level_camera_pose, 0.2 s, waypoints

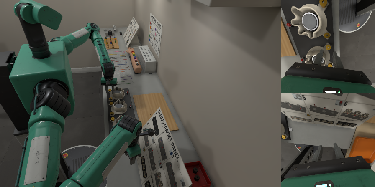R -24 702 419, 0 100 0, 48 0 -88, 38. L -205 814 1029, 0 100 0, -100 0 8, 33. Base. Camera 900, 2 62 78, 100 -3 0
R494675355500600500548500412038 L449704507500600500400500508033 B500500500

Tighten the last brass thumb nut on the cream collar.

R494676355 L446704519500600500400500504033
